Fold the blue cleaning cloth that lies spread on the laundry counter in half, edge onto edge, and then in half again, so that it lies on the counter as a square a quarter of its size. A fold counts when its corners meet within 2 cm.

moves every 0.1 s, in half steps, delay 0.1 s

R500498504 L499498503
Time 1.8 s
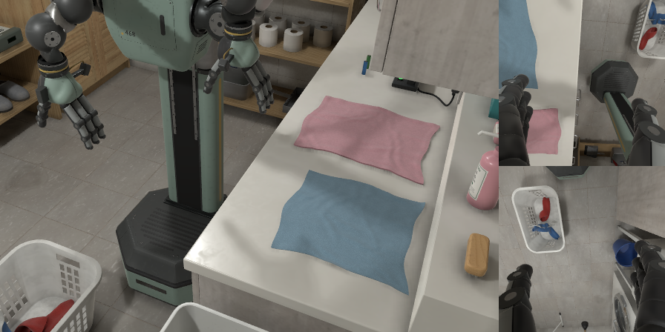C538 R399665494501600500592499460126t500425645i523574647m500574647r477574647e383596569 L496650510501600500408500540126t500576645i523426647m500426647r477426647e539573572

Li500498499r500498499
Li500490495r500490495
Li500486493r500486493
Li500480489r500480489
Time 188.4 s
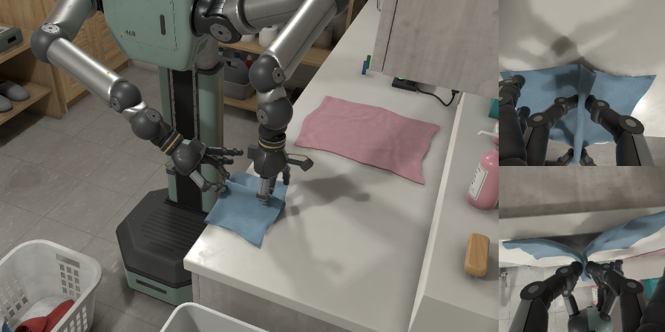C538 R487698488577558475533496594001t500493643i523603629m500511645r477603629e376642558 L515698480499600498463498407000t500510645i523422645m500493646r477423645e546600546

R507444495500504500500 L508440493
R510442492 L510444492
R512444491500504500500e524462502 L511444489
R513444489500504500500e526464501 L513444489e471464502
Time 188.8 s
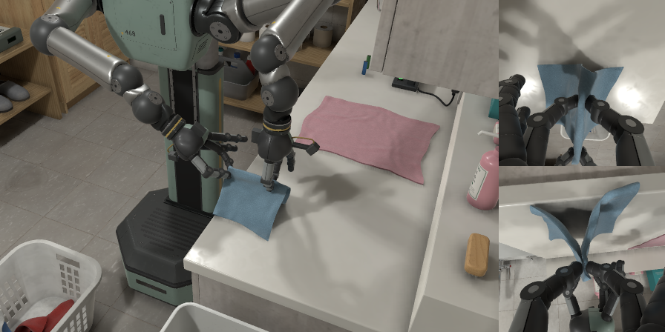C538 R490686486577558473536496593001t500493643i523603629m500511645r477603629e378634558 L517685477499600498463498407000t500510645i523422645m500493646r477423645e544594547

R512446487 L514442486e467462502
R515448488500502500500 L514444486
R512454487 L513452489
R510468492 L510468492
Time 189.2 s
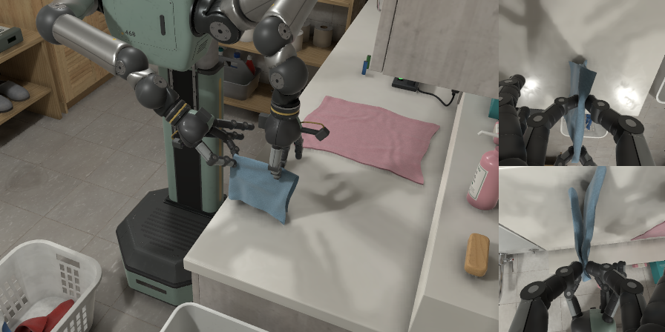C538 R493675482576558472537496593001t500493643i523603629m500511645r477603629e384628558 L520674474499600498463498407000t500510645i523422645m500493646r477423645e538587549

R505480496 L505482496
L502490499
hold
hold
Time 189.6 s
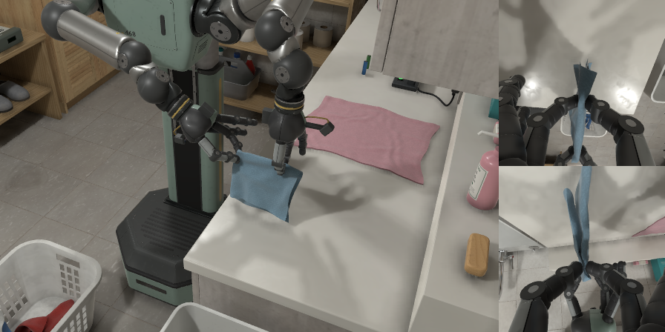C538 R494673481576558472537496593001t500493643i523603629m500511645r477603629e386627558 L521672473499600498463498407000t500510645i523422645m500493646r477423645e537586548

hold
hold
hold
L500500504
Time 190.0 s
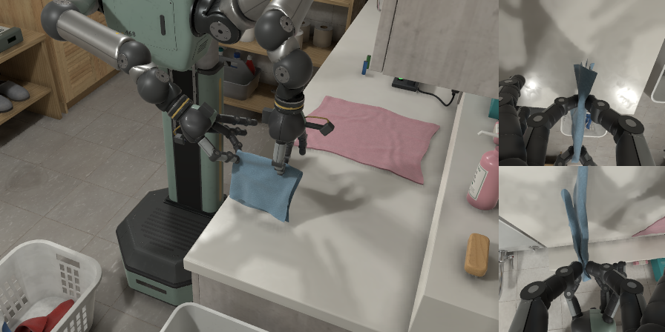C538 R494673481576558472537496593001t500493643i523603629m500511645r477603629e386627558 L521672473499600498463498407000t500510645i523422645m500493646r477423645e537586548

hold
hold
hold
hold
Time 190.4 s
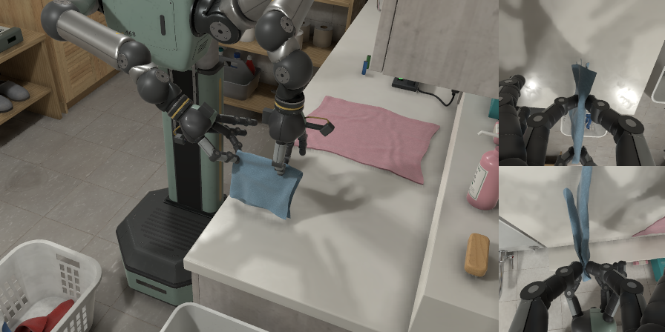C538 R494673481576558472537496593001t500493643i523603629m500511645r477603629e386627558 L522672473499600498463498407000t500510645i523422645m500493646r477423645e537586548

hold
hold
hold
hold
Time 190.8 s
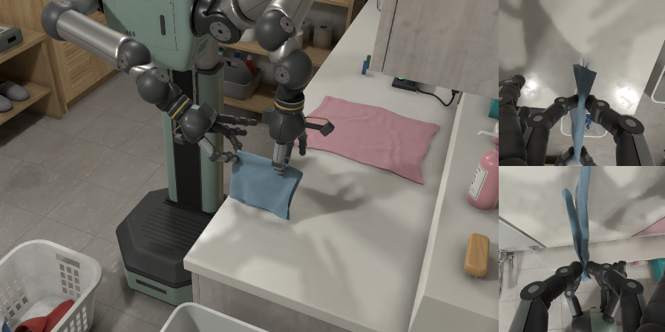C538 R494673481576558472537496593001t500493643i523603629m500511645r477603629e386627558 L522672473499600498463498407000t500510645i523422645m500493646r477423645e537586548

hold
hold
hold
hold
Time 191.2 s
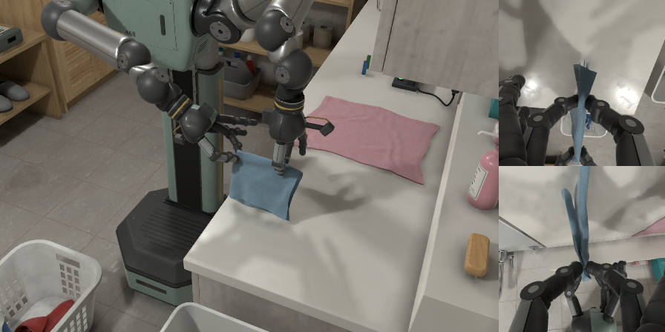C538 R494673481576558472537496593001t500493643i523603629m500511645r477603629e386627558 L522672473499600498463498407000t500510645i523422645m500493646r477423645e537586548

hold
hold
hold
hold
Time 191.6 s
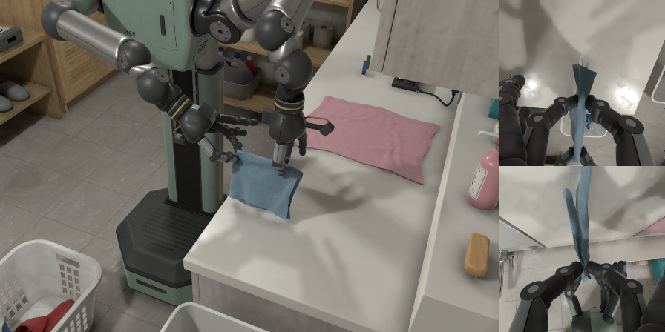C538 R494673481576558472537496593001t500493643i523603629m500511645r477603629e386627558 L522672473499600498463498407000t500510645i523422645m500493646r477423645e537586548

hold
hold
hold
hold
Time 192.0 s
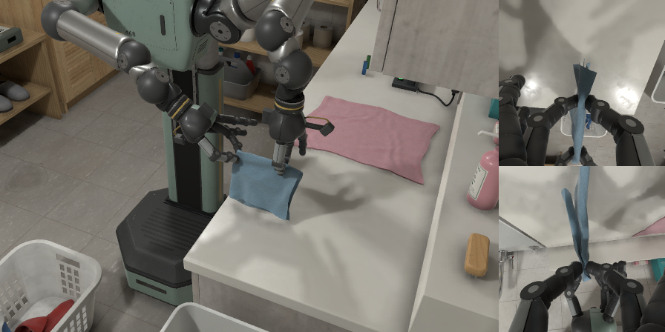C538 R494673481576558472537496593001t500493643i523603629m500511645r477603629e386627558 L522672473499600498463498407000t500510645i523422645m500493646r477423645e537586548

hold
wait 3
R504504516 L503504514
R508512527 L510514526
R514520537 L515522539
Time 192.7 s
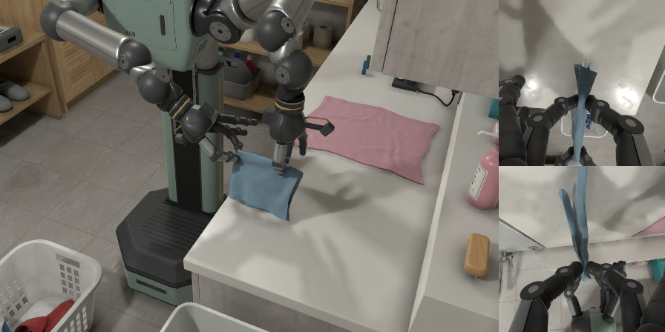C538 R494674483576558472537496593001t500493643i523603629m500511645r477603629e385627558 L522673474499600498463498407000t500510645i523422645m500493646r477423645e538586549

R517526545 L517526545e527504526
R518528549 L519528546e526502529
R516528548 L517528547
R515530546 L517530547
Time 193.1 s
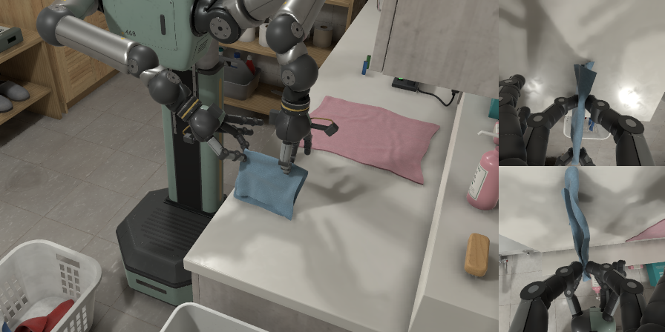C538 R499681493576558472538496593001t500493643i523603629m500511645r477603629e382631558 L527680485499600498463498407000t500510645i523422645m500493646r477423645e547589557

R517532545 L519530544
R517532545 L519532544
R517532545 L517534545
R514532544 L516532543
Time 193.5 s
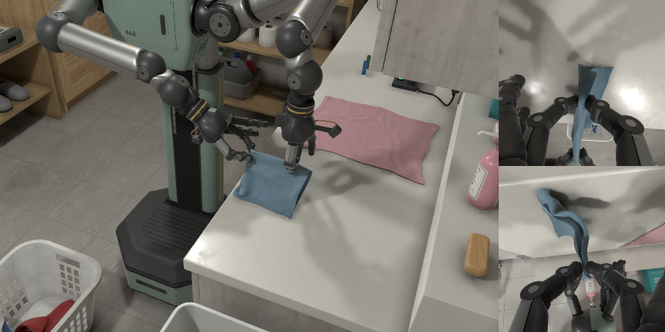C538 R503689502576558472538496593001t500493643i523603629m500511645r477603629e381636557 L531688494499600498463498407000t500510645i523422645m500493646r477423645e555594564

R514534544 L516534543
R514536542 L518534542
R516536543e507520502 L518536542
R516534543e509518501 L517536541
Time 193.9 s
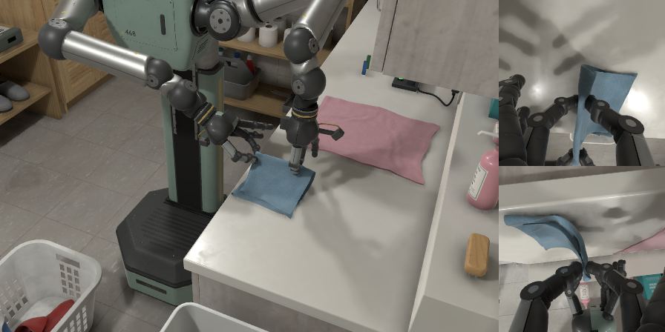C538 R506696510576558472538496593001t500493643i523603629m500511645r477603629e381640557 L534695502499600498463498407000t500510645i523422645m500493646r477423645e559597569

R516534543e511520500 L517534541e510504520
R516532543e511522502 L517532545
R514528542e511520502 L516528543
R510524537e507516502 L513524536
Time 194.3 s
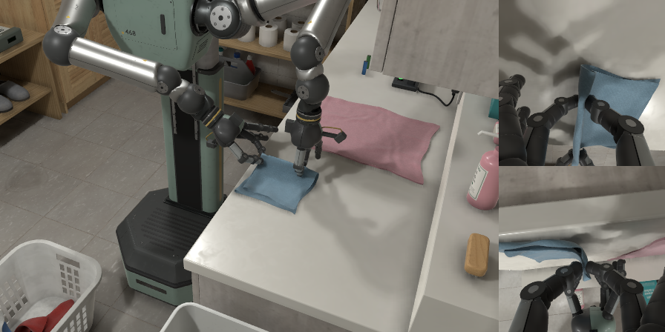C538 R511704520576559472537496593001t500493643i523603629m500511645r477603629e384645558 L538704512499600498463498407000t500510645i523422645m500493646r477423645e562598576

R508512527 L509512524
R503504514 L505504513
R500500506m500490496 L502500506
hold
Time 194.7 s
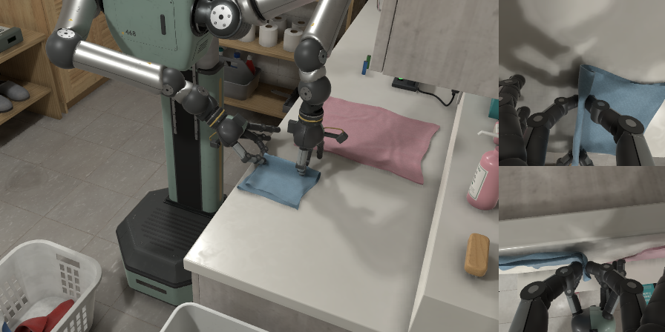C538 R512707523576559472537496593001t500493643i523603629m500511645r477603629e385646558 L540706515499600498463498407000t500510645i523422645m500493646r477423645e562597578

hold
Rt500489502m500510502
Rt500487501m500509501
Rt500487501
R499498503499502498500t500490501m500509501
